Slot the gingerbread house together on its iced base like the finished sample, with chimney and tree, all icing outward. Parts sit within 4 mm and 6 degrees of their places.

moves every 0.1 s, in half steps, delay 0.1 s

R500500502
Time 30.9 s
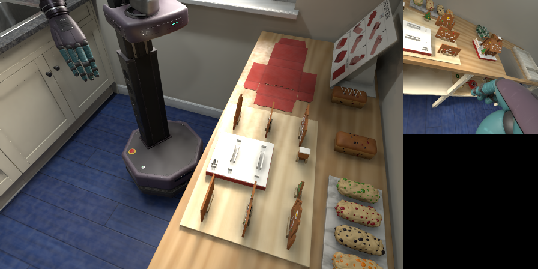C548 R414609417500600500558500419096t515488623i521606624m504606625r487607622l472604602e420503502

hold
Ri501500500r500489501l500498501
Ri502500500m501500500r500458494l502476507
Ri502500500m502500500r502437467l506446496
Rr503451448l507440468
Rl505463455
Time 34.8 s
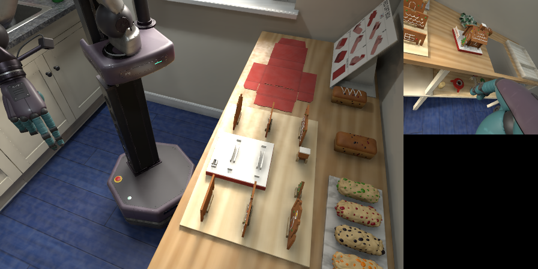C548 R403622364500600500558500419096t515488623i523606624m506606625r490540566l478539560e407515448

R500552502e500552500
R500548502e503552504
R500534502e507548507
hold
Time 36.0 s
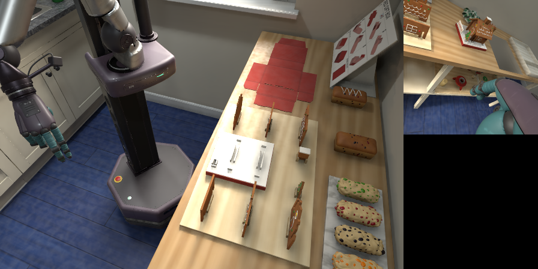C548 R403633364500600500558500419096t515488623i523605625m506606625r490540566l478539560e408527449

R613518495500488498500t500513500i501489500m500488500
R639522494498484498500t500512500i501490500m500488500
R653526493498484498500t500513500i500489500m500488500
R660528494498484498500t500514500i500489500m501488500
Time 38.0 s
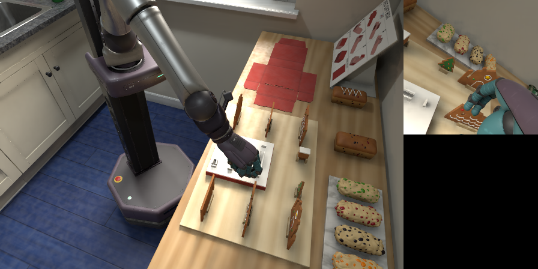C548 R530657357504600499589496454036t515521624i523572625m506572625r490540566l478539560e453547411

R660528494498482498500
R656524495498482498500e615590505
R646524495498484498500
R615518496499488496500
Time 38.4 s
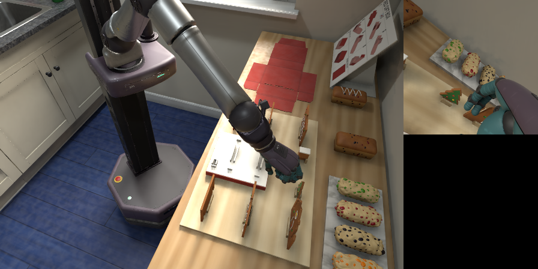C548 R558662356504600498593495463036t515521624i523572625m506572625r490540566l478539560e473561410

R579512497499492496500
R538502497
hold
R502498500
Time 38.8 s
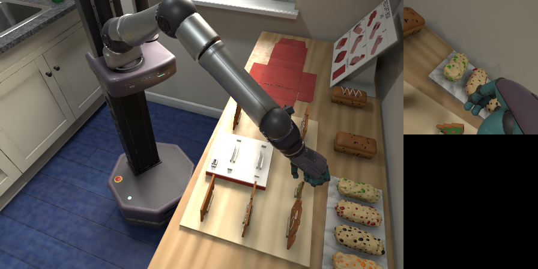C548 R574665355505600498595494469036t515521624i523572625m506572625r490540566l478539560e484572411

hold
hold
hold
hold
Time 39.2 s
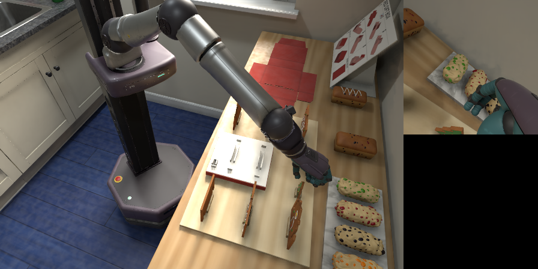C548 R575665355506600498595494469036t515521624i523572625m506572625r490540566l478539560e484573411

hold
R494496501
hold
hold
R496496501
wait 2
R496510501
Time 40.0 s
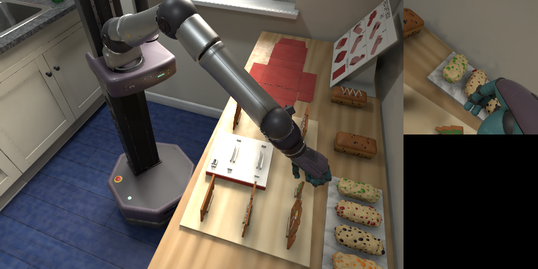C548 R574665355506600498595494469036t515521624i523572625m506572625r490540566l478539560e484572411

R498524500
R500542500500498500500
R502550500t500505500i500495500m500495500
R500548500t500503500i500499500m500499500r500500499
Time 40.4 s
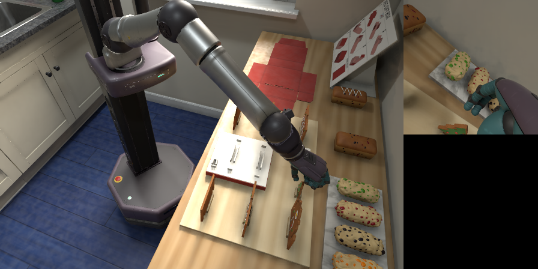C548 R575669355506600498595494469036t515521624i523572625m506572625r490540566l478539560e484574410

R498538500t501517496i499492498m500493498r500500498l501500498
R498522500t500503500i500496500m500496500r500500499l501500500
Rt500501501r500500501
R498500500t499497502i501499501m500497501r500500501l500500501
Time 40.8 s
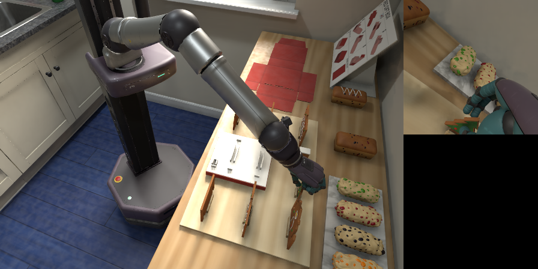C548 R575676355506600498595494470020t515531623i523565625m506566624r490540565l479539559e485579408

Rt500501501i501496501m500496501
Rt500504500i500496500m500496500
Rt500504500i500494500m500495500
Rt500504500i500494500m500495500
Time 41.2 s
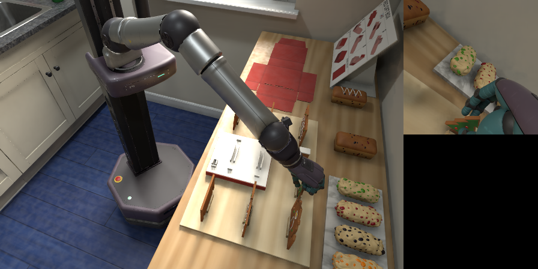C548 R575676355506600498595494470015t515532624i524562626m506562625r490540566l479539559e485579408

Rt500504500i500495500m500495500
Rt500504500
Rt500504499i499496499m500497499
Rt501513495i498492497m499493497r500500498l500500498
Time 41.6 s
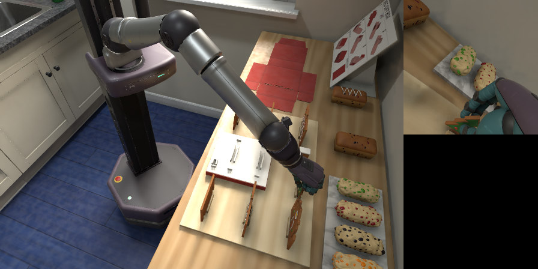C548 R575676355506600498595494470005t515536624i524556626m506556625r490540566l479539559e485579408

Rt502522491i498488495m499489495r500500497
Rt502522491i498488495m499490495r500500497l501500497
Rt502520492r500500497
Rt502519492i497490496r500500497l501501498
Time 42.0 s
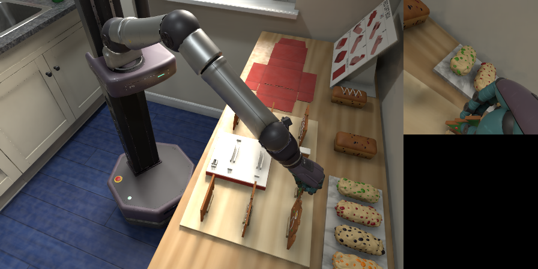C548 R575676355506600498595494470001t515538623i524554625m506554625r490540563l479539557e485579408

Rt502517493i497491497m500492496r500500497l500500498
Rt502516494m500493497r500500497l500500498
Rt501514495i499491497m500494497l500500498
R496488501t501512496i499493497m499495497r500501497l500501498
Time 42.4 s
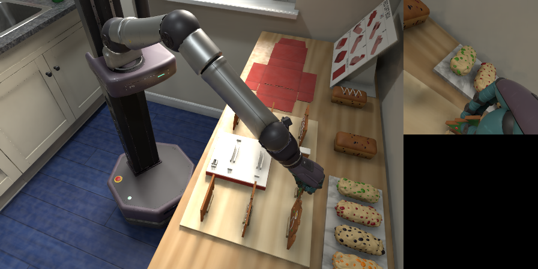C548 R575676355506600498595494470001t515538623i523554625m506554625r490540560l479540554e485579408

R496470501t501510497m499495498l500501498
R494448501t501509497i499495498m500496498l500501498
R489432504t501508497i499496498m500497498r499501499
R468436514500500498500l500501499
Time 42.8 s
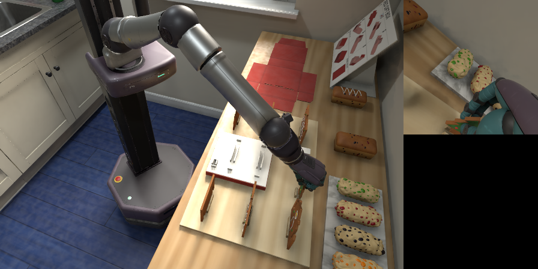C548 R575671355506600498595494470002t515537624i523554625m506554625r490541557l478541552e485577408

R438454526t501509497r500501499
R399476538499500496500t501514496i499493498m500494498r500502499
R369488547t502519492i498490496m499491496
R352492555501498496500t502520492
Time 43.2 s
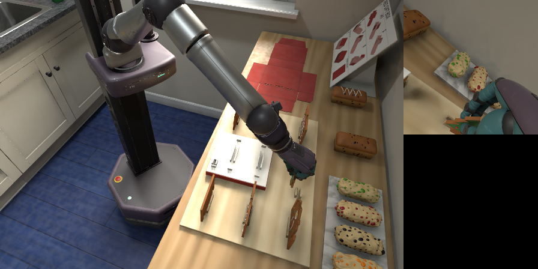C548 R564664359508600498595492470001t515538624i523554625m507555625r490543556l478542551e477565409

R345492560501498496500t502516493i498491496m499492496
R341492563501498496500t502514495i499492497m500493497
R339492563501498496500t502513495i499493497m500494497
R341492563501498496500t501513496
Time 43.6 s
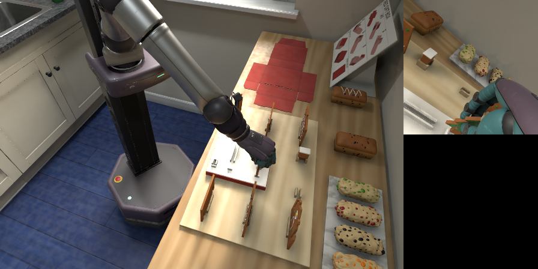C548 R539663369510599497595489470001t515538623i524554625m506554625r490543556l478542551e452554403

R346492560501498496500t501512496i498494498
R369496551501498496500m500495497
R402502541t501511496i499494498
R438514528m500496498
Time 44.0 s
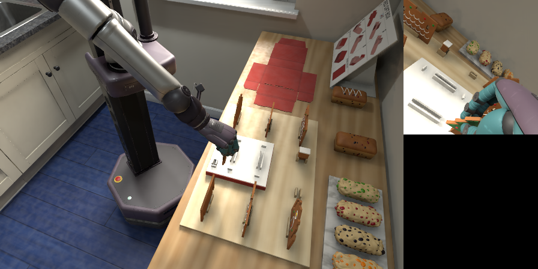C548 R514661379513599497595487471002t515538624i523554625m506554624r490543556l478542551e423551401

R470524516t501510497
R489526508i499495498
Rm499495498
hold
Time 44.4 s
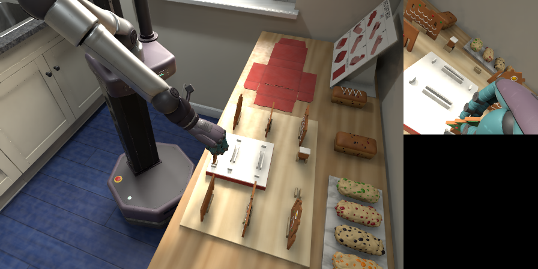C548 R509665381513599498595487471002t515537624i524554625m507555625r490543556l478542551e414554399

hold
Rt501509497m500496498
hold
hold
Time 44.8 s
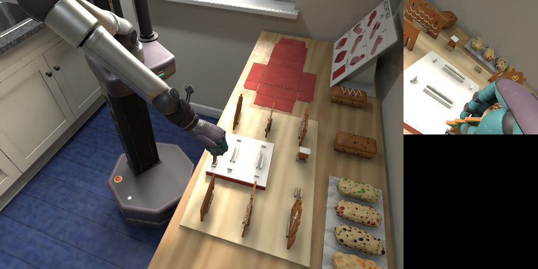C548 R509666381513599498595487471002t515537624i524554625m506555625r490543556l478542551e414555399

hold
hold
R500500502
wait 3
R498500502500504502500
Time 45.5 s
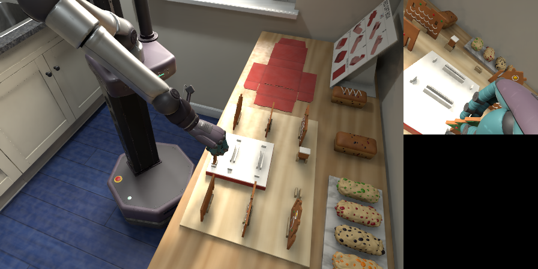C548 R509666381513599498595487471002t515537624i524554625m506555625r490543556l478542551e414555399

R500500502501508506500
R500502502502510510500
R502504502502510510500
R500510502
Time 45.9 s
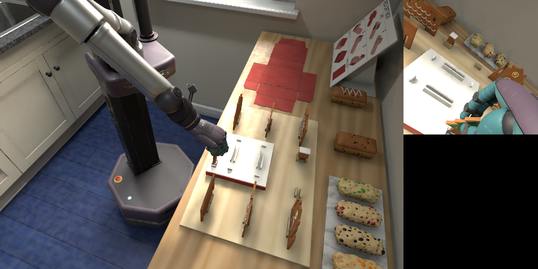C548 R509666381510600499594491467002t515537624i524554625m506555625r490543556l478542551e418553400

R500518502501504504500
R498524500
R498526500
hold
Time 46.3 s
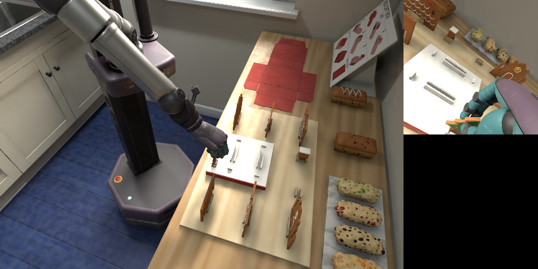C548 R509669381507600499593493465002t515537624i524554625m506555625r490543556l478542551e422552400

R498508502
hold
Rt502510496m499495498
Rt502511496
Rt502512496i498494498
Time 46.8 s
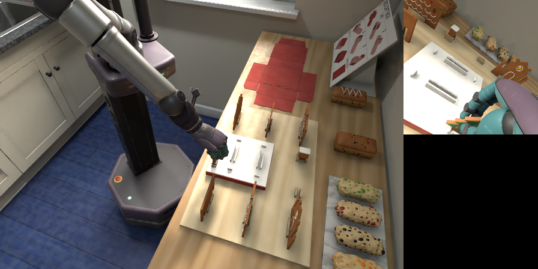C548 R509671382507600499593493465002t515538624i524554625m506554624r490543556l478542551e422554399

Rt501506498i499497499m500497499
R498500500t500500501i501500500m501500500
R498498500t500498500i501502500m500502500
R498496500t500496500i500504500m500505500
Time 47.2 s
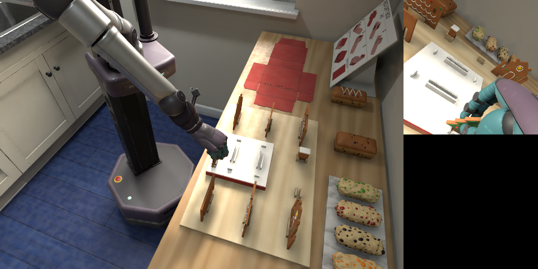C548 R509671382507600499593493465004t515536624i524554625m506555625r490543556l478542551e422554399

R498494502t500490500i501513500m500512500r500499502l500499501
R498494502t500489500i500513500m500512500r500497503l501497503
Rt500493500m500508501r500499505l500499504
Rr500499503l500499503
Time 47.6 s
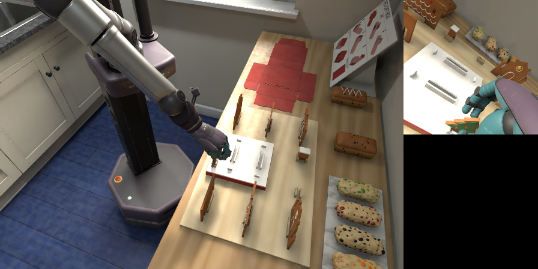C548 R509670382507600499593493465026t515526624i524567625m506567625r490541558l478540553e422553399

Rr500500502l500501504
Rr500500502l501499504
R498496500r500500502l501499504
R498480500r500500502
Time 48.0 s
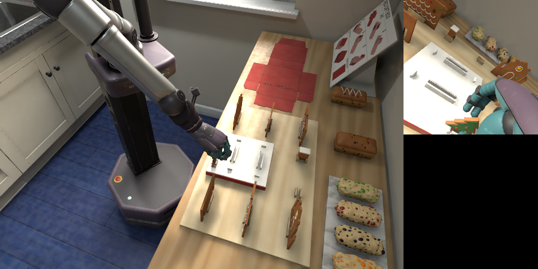C548 R509670382507600499593493465029t515525624i524569625m506569625r490541562l478539558e422553399

R500458500r500500502
R506422497r500500502
R514400489r500500502
R537406460e557436577
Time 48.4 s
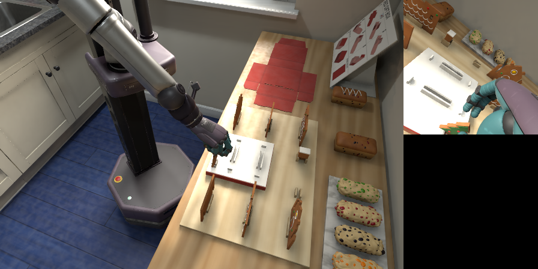C548 R510662381507600499593493465029t515525624i524569625m506569625r490541565l479539560e423548404

R562432431500498500500t500496500i500504500m500504500e584470543
R591464403
R609484390500496500500
R618496384
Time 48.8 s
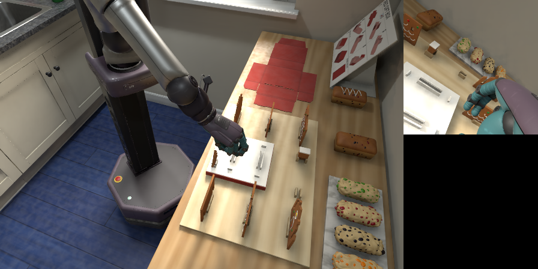C548 R521651369507600499594493466035t515522624i524572625m506572625r490541565l479539560e435541413

R620500381498496500500
R622500381
R620500379496498501500
R614500385496498501500
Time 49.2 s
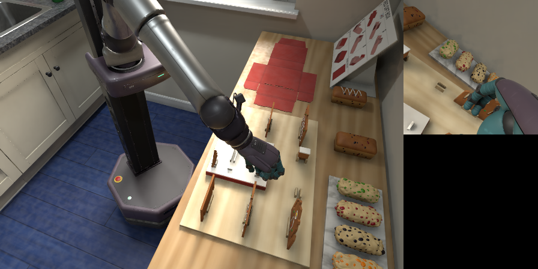C548 R541651349506600500594494468036t515521624i524573625m506573625r490541565l479539560e454551407

R605502390
R587506410498498500500
R564514431
R537514458
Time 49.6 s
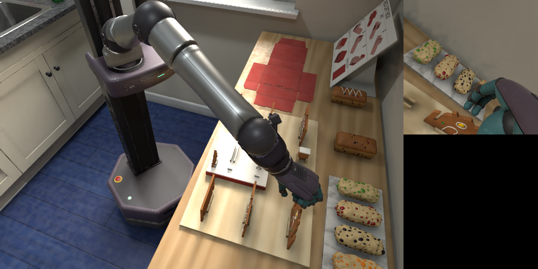C548 R559652332505600499595495469036t515521624i524573625m506573625r490541565l479539560e471571401

hold
hold
hold
hold
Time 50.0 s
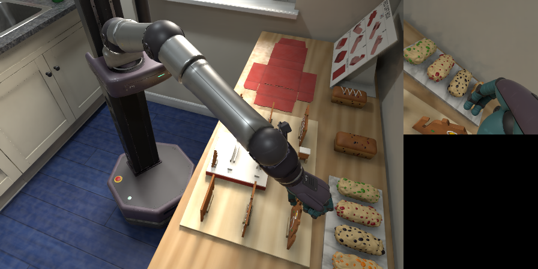C548 R563653328505600498595494469036t515521624i524573625m506573625r490541565l479539560e476581398

hold
hold
hold
R494498501
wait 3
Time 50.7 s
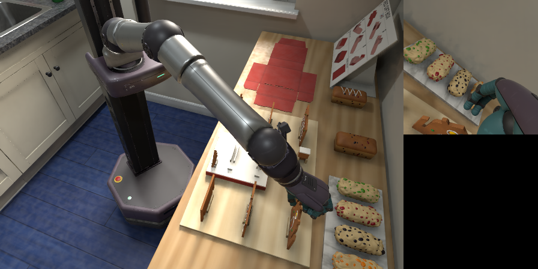C548 R562654328505600498595494469036t515521624i524573625m506573625r490541565l479539560e475581398

R500512500
R502528500
R504550497
R502560498t500506500i500495500m500494500
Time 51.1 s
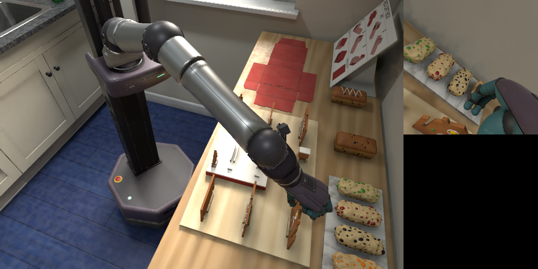C548 R563655328506600498595494469036t515521624i524573625m506573625r490541565l479539560e476582398

R500558500t500504500i499498500m500498499
R498544500500500498500t501517496i499492498m500492497r500500499l500501498
R498524502t500503500i500496500m500495500r500500501l500501500
Rt500500501m500497501l500500501
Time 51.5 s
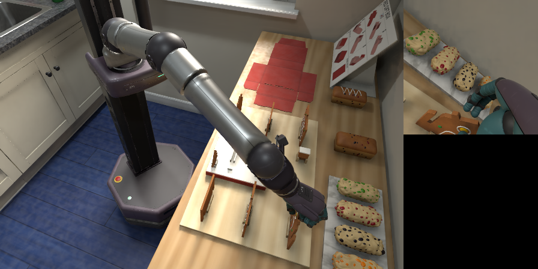C548 R563665327506600498595494469025t515528623i523568625m506568624r490541565l479539559e477588396

Rt499497502i500499501m500498501
Rt500501501i500496500m500496500
Rt500504500i500496500m500496500
Rt500504500i500496500m500496500
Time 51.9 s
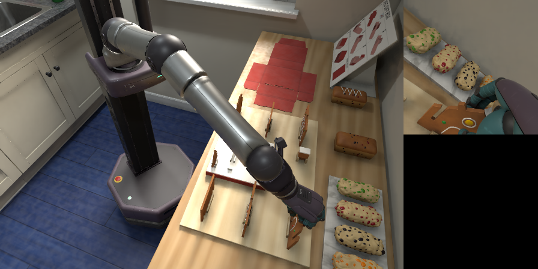C548 R563666327506600498595494469019t515530624i524564625m506563625r490541566l478539560e477589396

Rt500504500i500496500m500496500
Rt500504500i500496500m500496500
Rt500504500i500495500m500496500
Rt500505498i499498499m500498499r500500499l500500499
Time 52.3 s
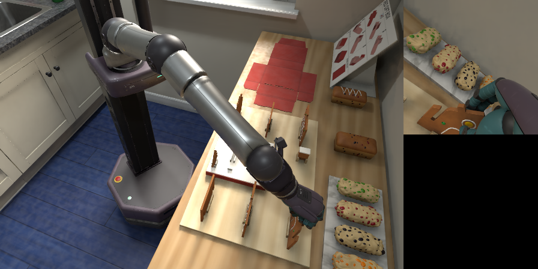C548 R563666327506600498595494469009t515535624i524559625m506558625r490541566l478539560e477589396

Rt502517493i498492497m500492496r500500497l501500498
Rt503527488i497487495m499487493l501500497
Rt504531484i497484493m499484491r500500497
Rt504533482i497483492m498483490r500500497l501500497
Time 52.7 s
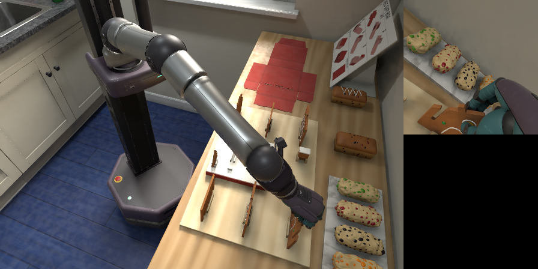C548 R563666327506600498595494469001t515540623i523556625m506555624r490541564l479539558e477589396

Rt505531484i498484493m501484491r500500497
Rt505529485r500500497l500500498
Rt504527487i499486494m499485493r500500497l500500498
Rt503524489i498487495m500487494l500500498
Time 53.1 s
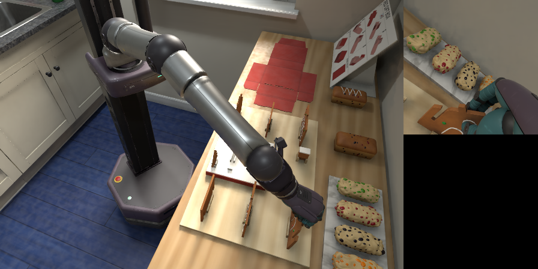C548 R563666327506600498595494469000t515540623i523555625m505555624r490540561l479539555e477589396

R496490501t503520491i499489495m502489494r500501497l500501498
R496474501t503519492i499490496l500501498
R493440505t502517493i499491496m501491495
R490398512t501515494i498492497m501492496r499501499l500501499
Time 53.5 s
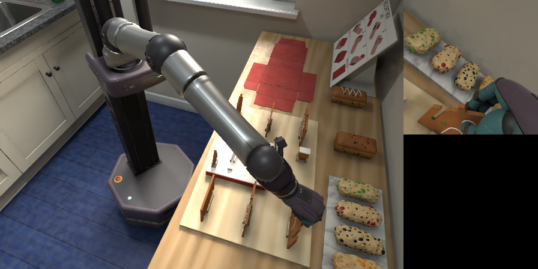C548 R563665327506600498595494469000t515540623i523555625m505555625r490541557l479540552e476588396

R478372533i499493497
R461372560t500514495m500493496r499501499l500501499e465366550
R443400594r500501499
R430440623
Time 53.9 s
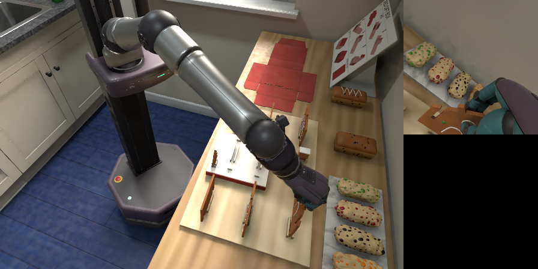C548 R561647331506600498595493469001t516539623i523555625m507555625r490542556l478541551e473572401

R421474639t500516494m499492496
R416492648
R414498649
R415496651
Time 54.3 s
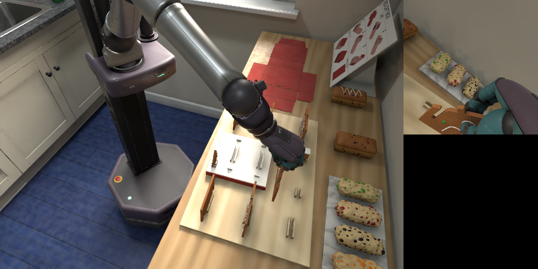C548 R549640353507600498595493469001t515539624i523555624m506555624r490543556l478541551e461549413

R416506646
R419526642
R428552624
R443576596
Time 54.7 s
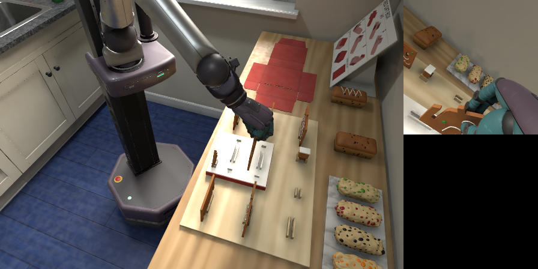C548 R535641378507600498595493469001t515539624i523555624m506555624r490543556l478541551e448536424

R463578562500500502500
R479564530
R492538512
hold
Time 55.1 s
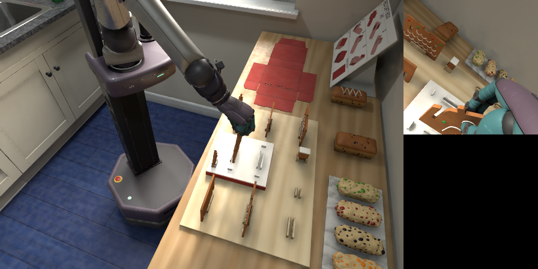C548 R528653390506600498595494469001t515539624i523555624m506555624r490543556l478541551e442538419

R498504500
R498500500
hold
hold
R494500501
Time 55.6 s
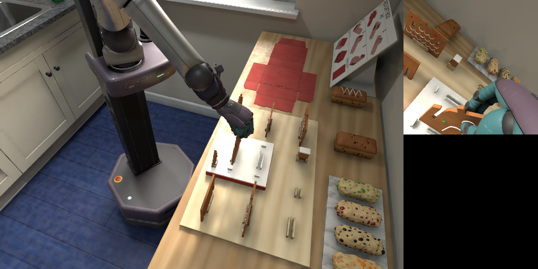C548 R528655391506600498595494469001t515539624i523555624m506555624r490543556l478541551e442539417

R491502504500498500500
R489506504
R492510501
R494516501
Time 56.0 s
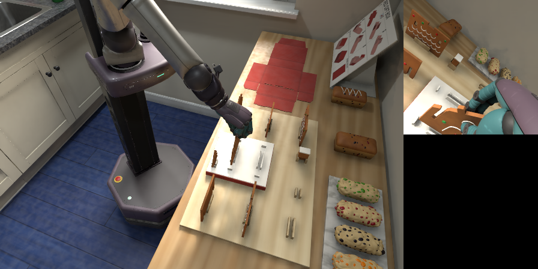C548 R527656391506600498595494470001t515539624i523555624m506555624r490543556l478541551e441540416

R496520501
R498522502
R498522502498500498500
R498514502
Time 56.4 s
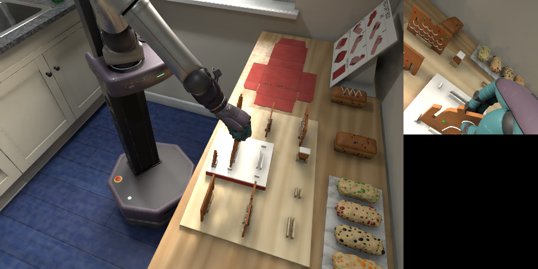C548 R527660391506600498595494470001t515539623i523555624m506555624r490543556l478541551e441542413

hold
Rt501517493i498492497
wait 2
Rt502517493m499491496
hold
R498500502
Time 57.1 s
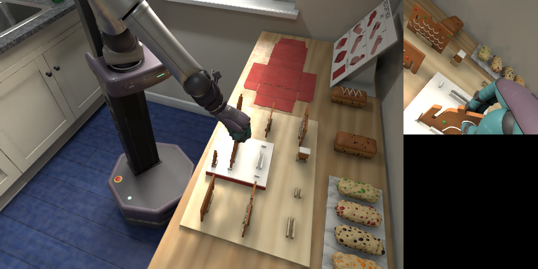C548 R527661391506600497595493470001t515539623i523555625m506555625r490543556l478541551e441544411

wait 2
Rt501513495i499494497m500493496
R498498502t500504499i500498499m500498499
R498494502t500499500i500501500m500501500
R498490502t500497500i500503500m500503500
Rt500495500i500505500m500505500
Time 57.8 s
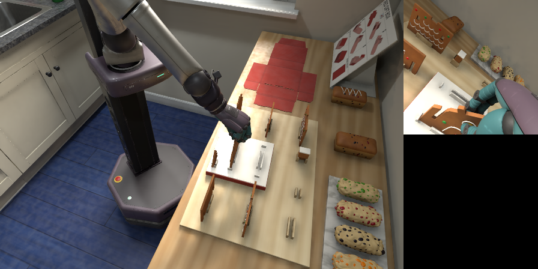C548 R527661391506600497595493470004t515537624i523556625m506556625r490543556l478541551e441544411

Rt500488500i500512500m500512500r500500503l500499504
Ri501510501r500499504l500499503
Rr500498507l501498505
Rm501502501r500500504l500500503
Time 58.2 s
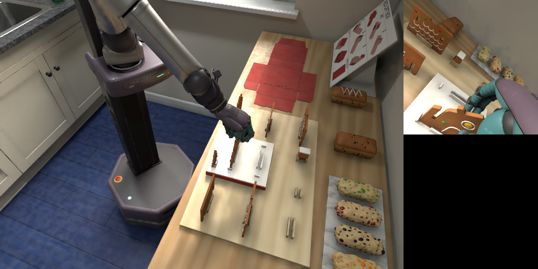C548 R527660392506600497595493470026t515526624i523568625m506568625r490542559l478540554e441543412

Rr500500504l500500503
R496490501r500500502l500500502
R498472500t500500501r500500502
R498448500r500500502l501500501
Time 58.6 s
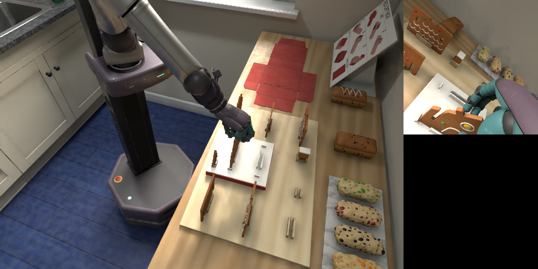C548 R527659391506600497595493470029t515525624i524568625m507569626r490541564l478540558e441543412

R498426500r500499501l501500501
R496428503500494500500r500499501
R498448511500480500500l500499501
R500476520500462502500t500496500i500504500m500504500e481502496
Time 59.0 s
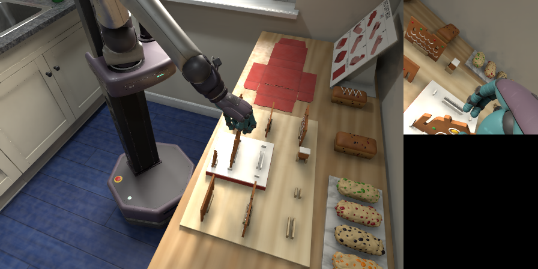C548 R527649392506600497596493472029t515525625i524568625m507569626r490540566l479540559e440536421

R502496532500442502500e479520465
R504502540500428500500e480530451
R503504546502420500500
R505504546502416500500
